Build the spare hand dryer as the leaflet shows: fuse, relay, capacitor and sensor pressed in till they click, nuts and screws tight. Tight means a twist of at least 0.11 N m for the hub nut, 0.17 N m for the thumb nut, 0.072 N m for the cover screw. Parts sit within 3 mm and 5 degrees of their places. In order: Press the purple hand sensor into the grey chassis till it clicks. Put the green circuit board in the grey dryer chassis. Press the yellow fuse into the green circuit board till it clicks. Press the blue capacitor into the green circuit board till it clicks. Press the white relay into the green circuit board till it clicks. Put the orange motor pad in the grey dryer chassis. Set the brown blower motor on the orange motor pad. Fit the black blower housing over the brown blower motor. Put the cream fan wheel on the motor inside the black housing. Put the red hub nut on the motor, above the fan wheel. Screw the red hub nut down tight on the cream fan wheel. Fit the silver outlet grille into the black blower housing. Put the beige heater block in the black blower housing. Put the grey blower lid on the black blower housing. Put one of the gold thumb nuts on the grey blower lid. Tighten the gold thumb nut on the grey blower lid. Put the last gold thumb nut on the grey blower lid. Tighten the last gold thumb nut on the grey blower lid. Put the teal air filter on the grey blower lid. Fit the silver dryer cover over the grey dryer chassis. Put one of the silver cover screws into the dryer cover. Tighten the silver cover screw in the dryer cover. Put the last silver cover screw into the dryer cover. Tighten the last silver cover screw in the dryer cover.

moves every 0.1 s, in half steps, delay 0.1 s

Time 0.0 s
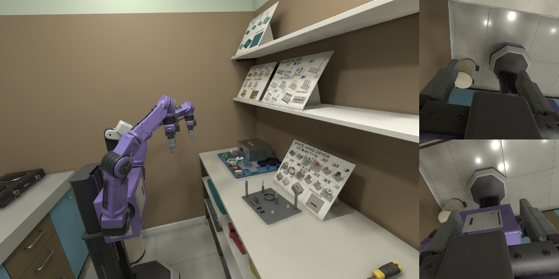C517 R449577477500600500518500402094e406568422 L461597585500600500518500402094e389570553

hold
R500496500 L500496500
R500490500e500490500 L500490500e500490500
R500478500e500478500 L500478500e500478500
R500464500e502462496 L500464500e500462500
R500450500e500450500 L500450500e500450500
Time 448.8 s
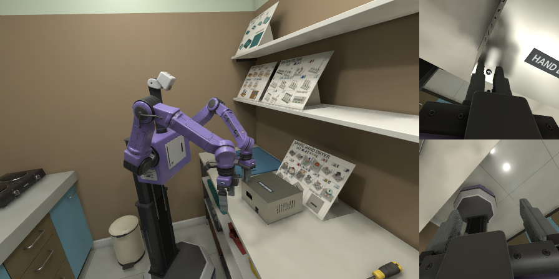C517 R510618416500600500463500407094e441520435 L543637491500600500559500419017e509538553

L500500500500590500500e527524530
L500500500500630500500
L500500500500646500500
L500500500500650500500e539546544
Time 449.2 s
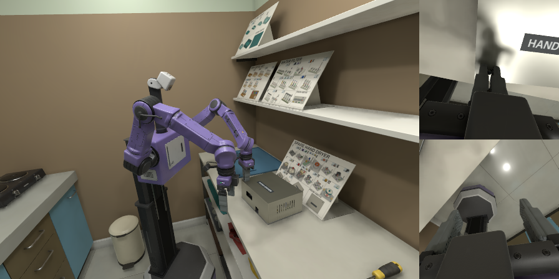C517 R510618416500600500463500407094e440520435 L542637491500600501499501400007e513542558

L502500499498652501500
L502500499498652501500
L502500499498652501500e533552535
L502500499498652501500
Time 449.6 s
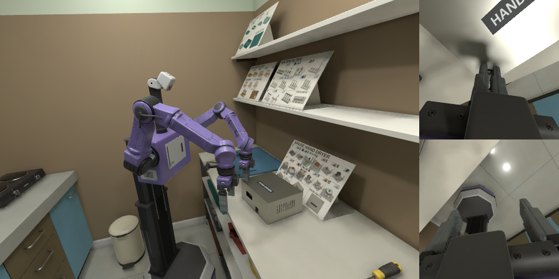C517 R510618416500600500463500407094e440520435 L542638491500600501434500425007e518549564

L500500497498652501500e528554532
L500500497498652501500
L500500497498652501500
L500500497498654501500e520550520
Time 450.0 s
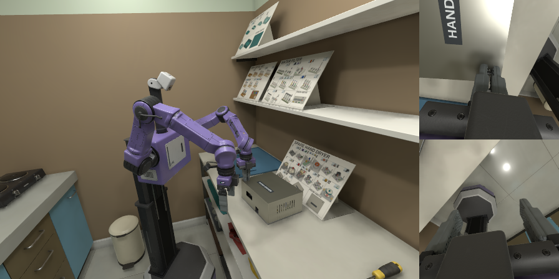C517 R510618416500600500463500407094e440520435 L543638491500600501400500496007e522557568

L499500498500654500500
L499500498498654501500e517552520
L499500498498652501500
L499500498498652501500e513552515
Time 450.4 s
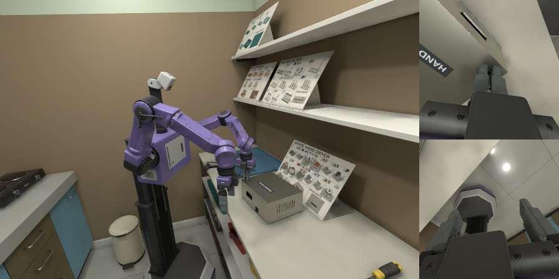C517 R510618416500600500463500407094e440520435 L543638491500600501429499570007e525564570

L499500498498652501500
L499500498498652501500e510548510
L499500498498652501500
L497500500500652500500e507548507
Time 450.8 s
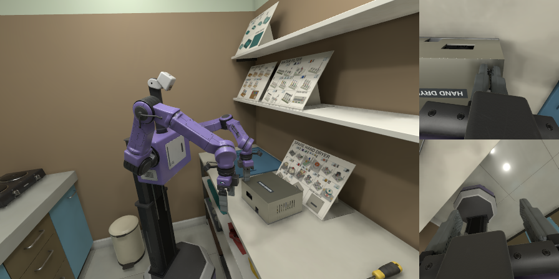C517 R510618416500600500463500407094e440520435 L543638491500600501511499599007e526571572

L497500500500638500514
L498500501500564500509
L498500501500476500500e500496503
L500500500500402500500
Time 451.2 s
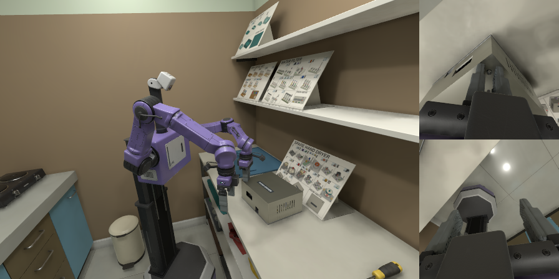C517 R510618416500600500463500407094e440520435 L543638491500600501547499588016e527575573

L500500500500364500500
L500500500499352498500e493456493
L500500500499348498500
L499500498499348498500e491460491
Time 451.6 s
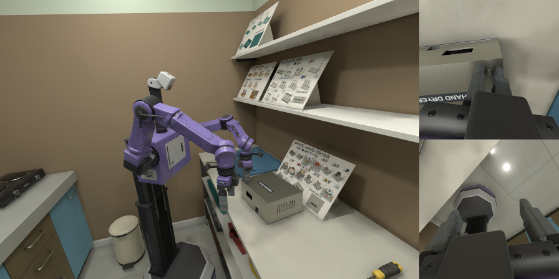C517 R510618416500600500463500407094e441520435 L543638491500600500475500597016e526569572

L500498500500348500500
L500498500500346500500e489458488
L500500500500346500500
L500500500500346500500
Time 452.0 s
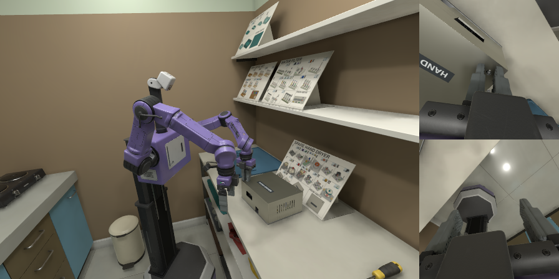C517 R510618416500600500463500407094e441520435 L543638491500600500413500549016e524562570

L500500500500348500500e483454483
L500498500500348500500
L500498500500348500500
L500498500500348500500e475452476
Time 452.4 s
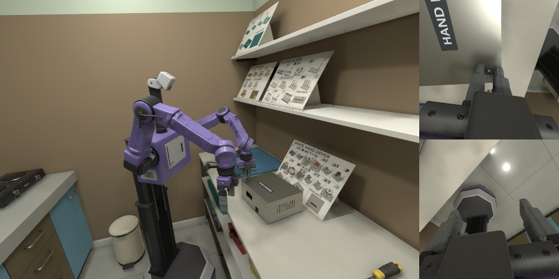C517 R510618416500600500463500407094e441520435 L543638491500600501405500470016e521554566

L500498500500346500500
L500500500500346500500e473456473
L500500500500348500500
L501500502500348500500e469456468
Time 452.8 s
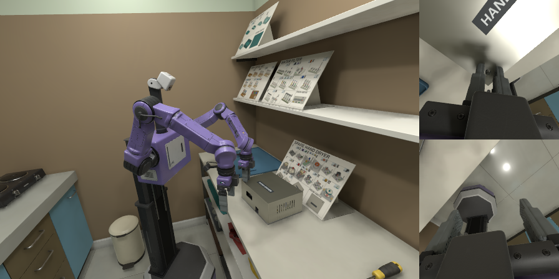C517 R510618416500600500463500407094e440520436 L542638491500600500456500410016e517547562

L501498502500348500500
L501498502500348500500e462458461
L500498500500354500500
L500498500499392498500
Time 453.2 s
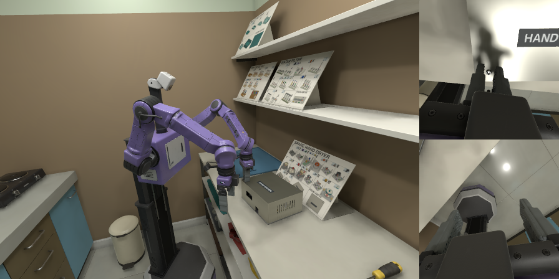C517 R510618416500600500463500407094e441520436 L543638491499600500534500406016e512540556

L500498500500444497483
L500500500500518500500e509506509
L500502500500580500500
L500502500500624500500e539538541
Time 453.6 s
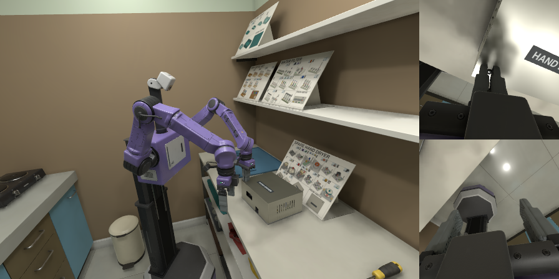C517 R510618416500600500463500407094e440520436 L542638491500600500537500407007e511539555

L500502500500644500500
L502502499500652500500
L502502499500654500500e538550539
L502502499500654500500
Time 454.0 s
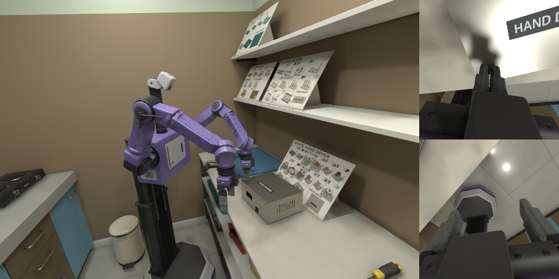C517 R510618416500600500463500407094e440520436 L542638491500600500460500408007e516545561

L502502499500654500500e533552535
L500502497500654500500
L500502497500654500500e528556529
L500502497500654500500
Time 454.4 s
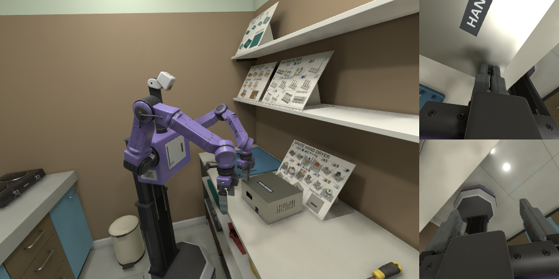C517 R510618416500600500463500407094e440520435 L543638491500600501406501466007e521553566

L500500497498654501500
L499502498498654501500e521554522
L499502498498654501500
L499502498500654500500e517554517
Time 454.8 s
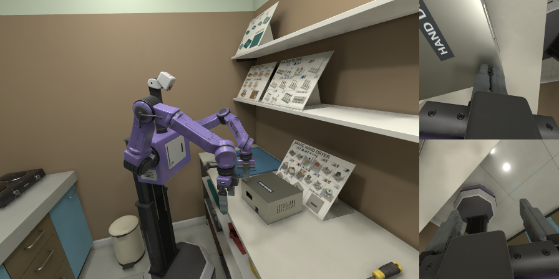C517 R510618416500600500463500407094e440520435 L543638491500600500410500545007e524561570

L499500498500654500500
L499500498500654500500e514554512
L499502498500654500500
L499502498500654500500
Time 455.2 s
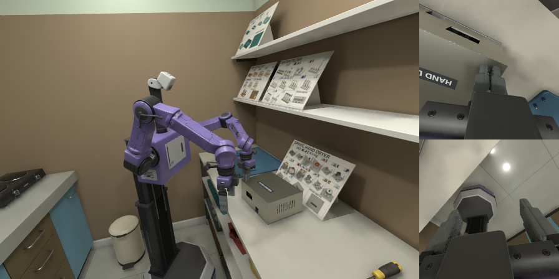C517 R510618416500600500463500407094e440520435 L543638491500600500461500592007e526568572

L499500498501654502500e507546507
L499502498501656502500
L497502500501648502500
L498500501498610501500
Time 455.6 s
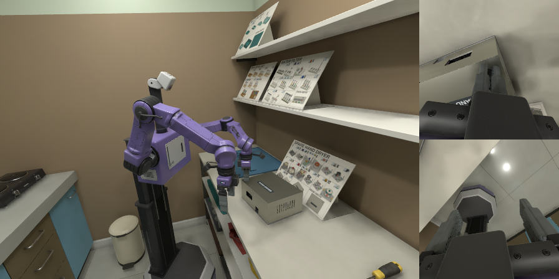C517 R510618416500600500463500407094e440520435 L543638491500600501540499592007e527574572

Le502522506
L498500501
hold
hold
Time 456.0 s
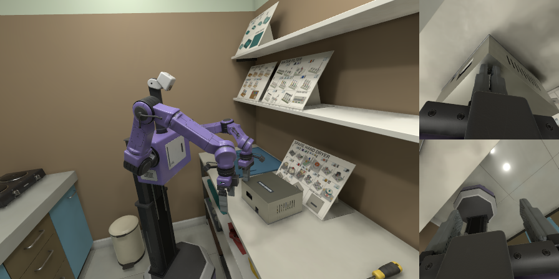C517 R510618416500600500463500407094e440521436 L543638491500600500564500577007e527577573

hold
L498500501500456500514
L498500501500410500510e498474497
L498500501500372500500
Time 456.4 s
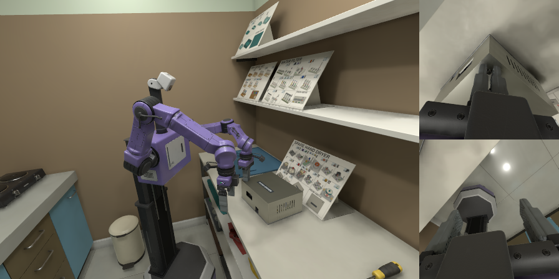C517 R510618416500600500463500407094e440521436 L543638491500600500551500586019e527576573

L500500500500354500500e495462494
L500498500500350500500
L500500500500348500500e493460490
L500498500500348500500
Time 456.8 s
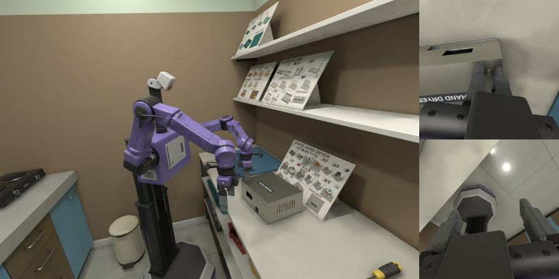C517 R510618416500600500463500407094e441520435 L543638491500600500475500597017e526569572

L500500500500348500500e489454488
L500498500500346500500
L500500500500346500500e487456485
L500498500500346500500
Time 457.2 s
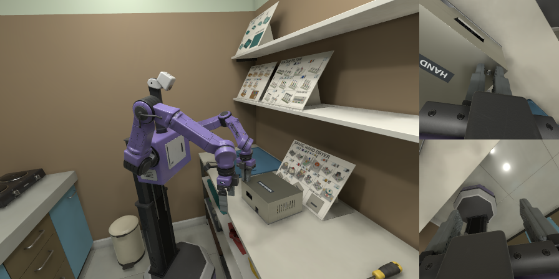C517 R510618416500600500463500407094e441520435 L543638491500600500413500549017e524562570

L500500500500348500500e484458482
L500498500500348500500
L500500500500348500500e479454478
L500498500500346500500
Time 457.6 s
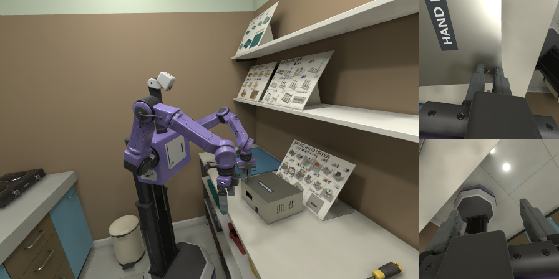C517 R510618416500600500463500407094e440520436 L543638491500600501404500470017e522555567

L500500500500346500500e476454473
L500498500500348500500
L500500500500348500500
L500498500500348500500e468454466
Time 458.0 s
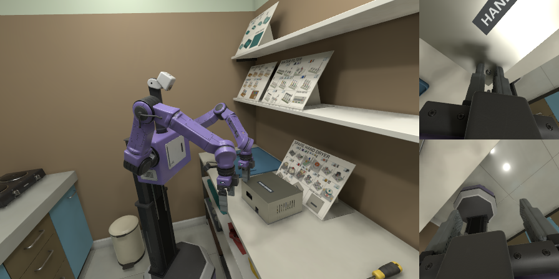C517 R510618416500600500463500407094e440520436 L542638491500600501456501410017e517547562

L500498500499348498500
L500498500499348498500e464460464
L500500500499354498500
L501500502500392500500
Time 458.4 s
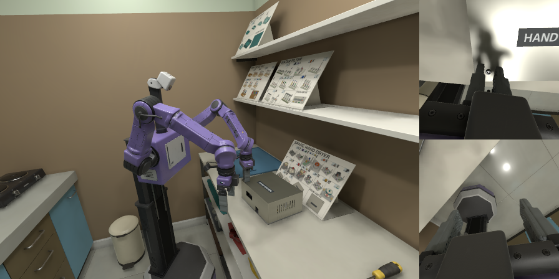C517 R510618416500600500463500407094e441520435 L542638491500600500534500406017e512541556

L501500502500444500483
L500500500500518500500
L500500500500580500500e524522527
L500500500500624500500
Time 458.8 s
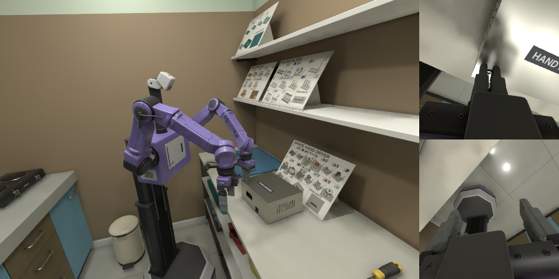C517 R510618416500600500463500407094e440520436 L542638491500600500544500410007e511540555

L500500500500644500500
L500500500500650500500e539548541
L500500500500652500500
L502500499500652500500
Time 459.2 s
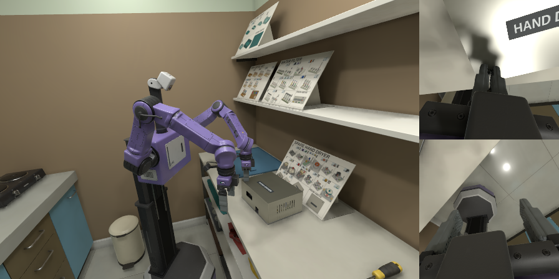C517 R510618416500600500463500407094e440520435 L542638491501600501469501405007e516546562

L502500499500652503500e532552534
L502500499500652503500
L500500497498652501500e528556529
L500500497498652501500
